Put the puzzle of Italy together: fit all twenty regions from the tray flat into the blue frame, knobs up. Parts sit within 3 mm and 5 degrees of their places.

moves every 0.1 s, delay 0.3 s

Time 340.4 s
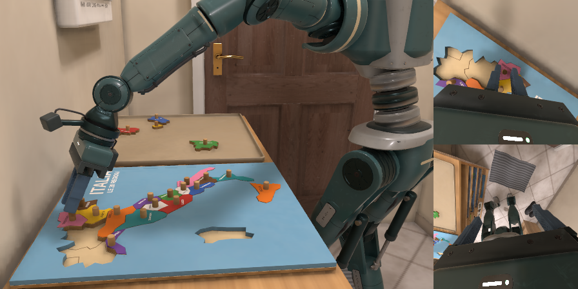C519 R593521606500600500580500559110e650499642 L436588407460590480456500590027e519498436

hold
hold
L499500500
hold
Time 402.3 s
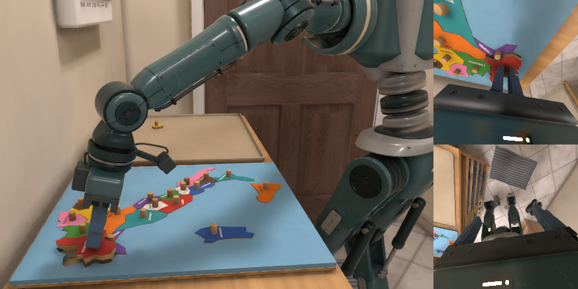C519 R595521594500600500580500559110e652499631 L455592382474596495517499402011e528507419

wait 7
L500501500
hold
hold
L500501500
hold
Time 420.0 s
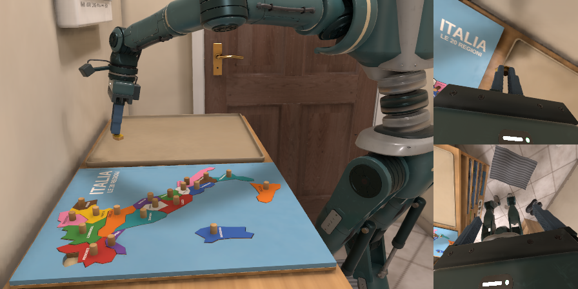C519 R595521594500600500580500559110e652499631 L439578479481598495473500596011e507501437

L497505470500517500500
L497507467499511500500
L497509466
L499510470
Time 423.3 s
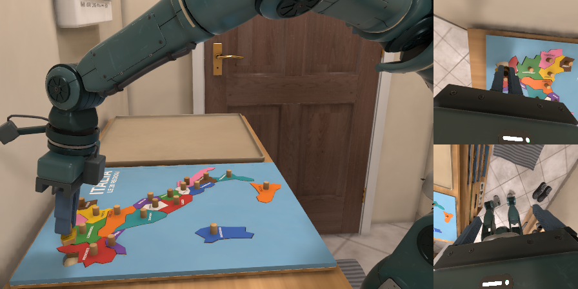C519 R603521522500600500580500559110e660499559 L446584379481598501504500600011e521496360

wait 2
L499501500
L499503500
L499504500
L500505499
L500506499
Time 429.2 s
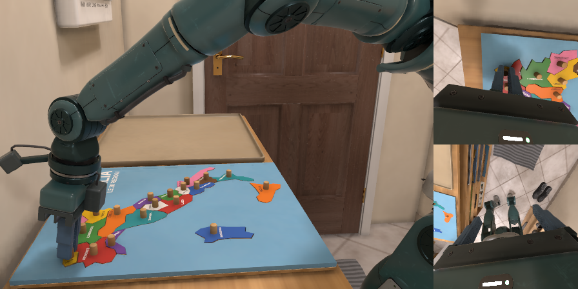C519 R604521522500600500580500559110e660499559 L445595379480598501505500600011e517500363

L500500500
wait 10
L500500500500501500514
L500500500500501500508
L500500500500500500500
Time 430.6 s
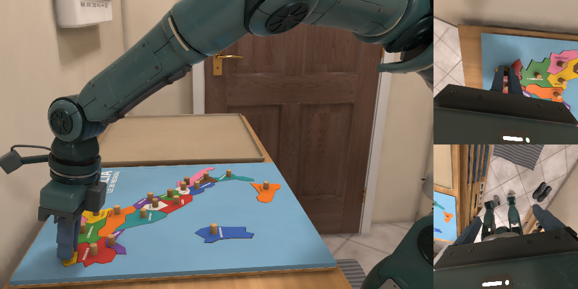C519 R603521522500600500580500559110e660499559 L445595379481598501505500600011e517500363

hold
hold
hold
L500499500
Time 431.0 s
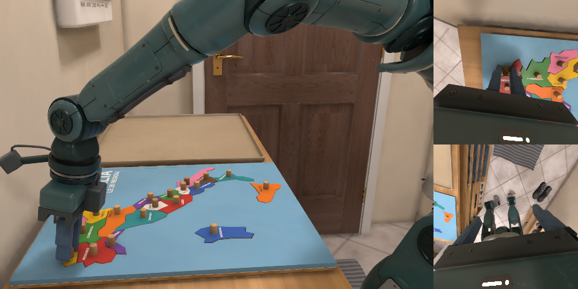C519 R603521522500600500580500559110e660499559 L445595379481598501506500600019e517500363

L500497500
L500494500
L500490500
L500488501500500500504
L500487501
L500488500500500500505
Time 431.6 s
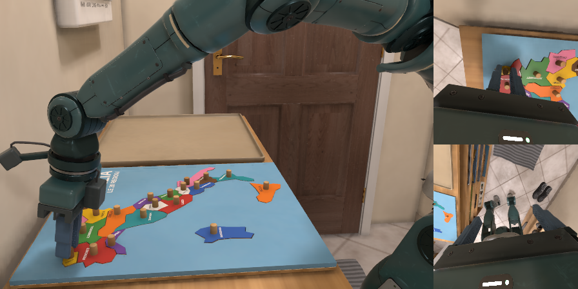C519 R603521522500600500580500559110e660499559 L445592379481598501506500600019e518499362

L499491499
L499495500
hold
L500499500
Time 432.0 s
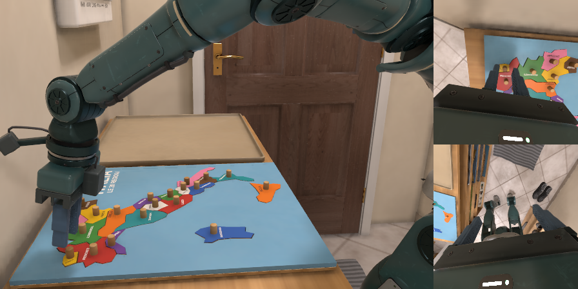C519 R604521522500600500580500559110e660499559 L445587379480598501506500600028e520497361

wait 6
L500500499
hold
hold
hold
hold
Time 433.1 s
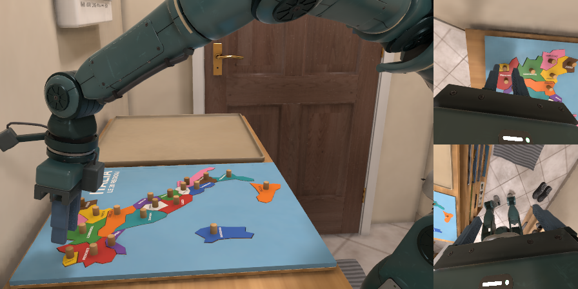C519 R603521522500600500580500559110e660499559 L445587379481598501506500600028e520497361

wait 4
L502492501
L505483502500500500504
L512474505
L519470510500499499511
L524468514500498499500
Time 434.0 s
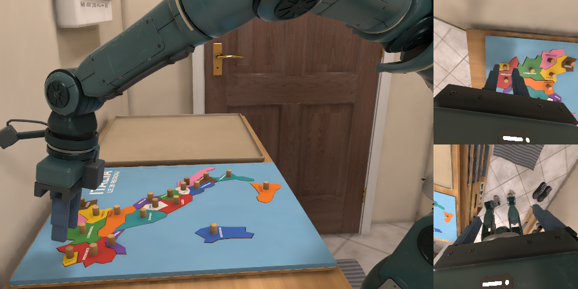C519 R603521522500600500580500559110e660499559 L446583379480598501506500600032e521495360

L529469518500497498514
L532471520500497497500
L534473522500497497515e518484493
L535476523500497498500
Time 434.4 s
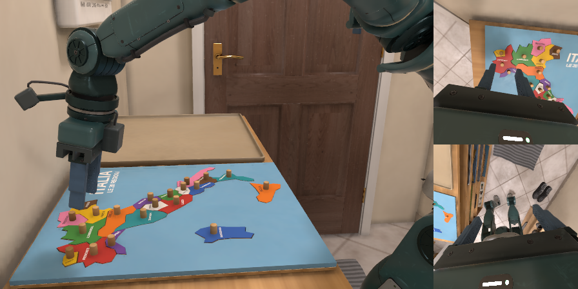C519 R603521522500600500580500559110e660499559 L456570385482598500503500600051e529486356

L536478523501497498514
L537479523501497497500
L538480524500497497514
L538480524500497497500
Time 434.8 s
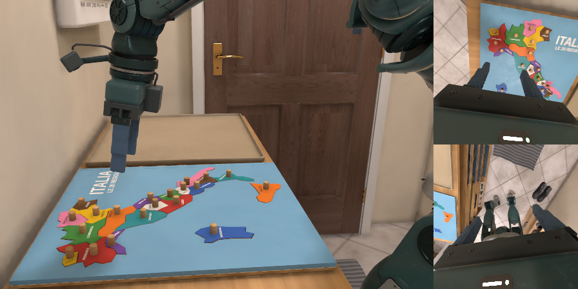C519 R603521522500600500580500559110e660499559 L470560394484599500499500600075e536479354

L538481523501497498515
L540481524501497498500
L541482525500497497512
L539483526500497497500
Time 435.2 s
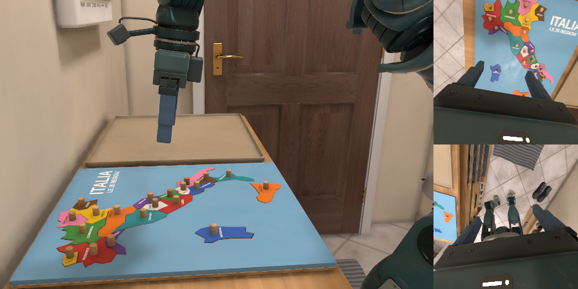C519 R603521522500600500580500559110e660499559 L486551404487599499494500600098e543473353

L537484527501498497500
L535486525501498498500
L532489522
L525491518
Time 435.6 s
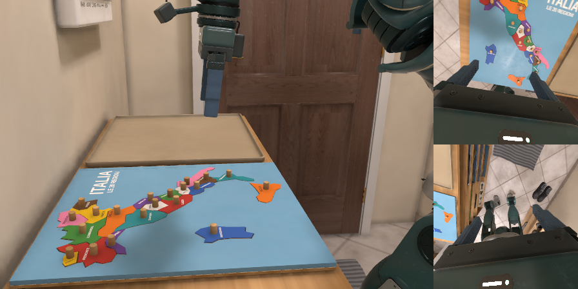C519 R603521522500600500580500559110e660499559 L503544415490599499490500600110e546470353

L518494513
L510497507
hold
hold
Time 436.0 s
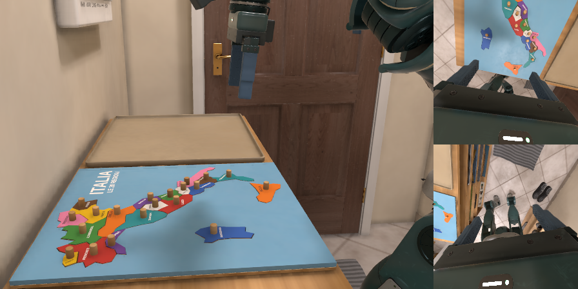C519 R603521522500600500580500559110e660499559 L514540422490600499489500599110e545469355

hold
hold
hold
hold
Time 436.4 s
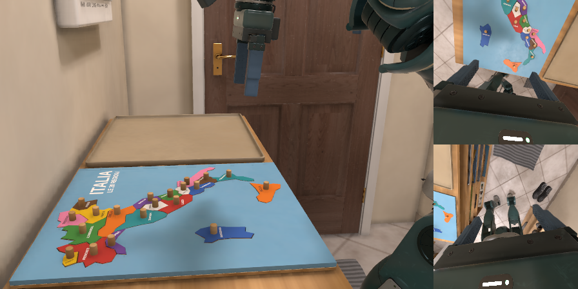C519 R603521522500600500580500559110e660499559 L514539423491600499489500599110e545469355

hold
hold
hold
hold
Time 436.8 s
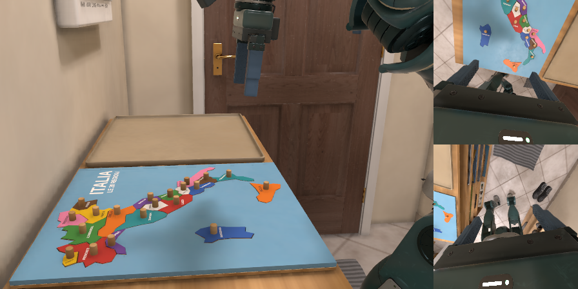C519 R603521522500600500580500559110e660499559 L514539423491600499489500599110e545469355

hold
hold
hold
hold
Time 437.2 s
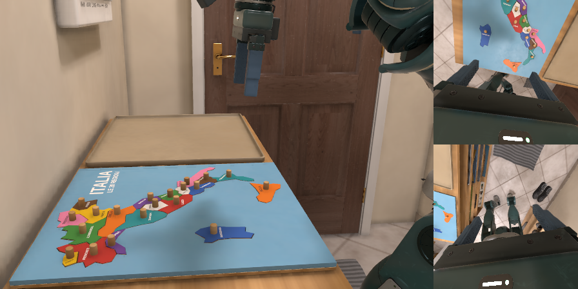C519 R603521522500600500580500559110e660499559 L514539423491600499489500599110e545469355

done
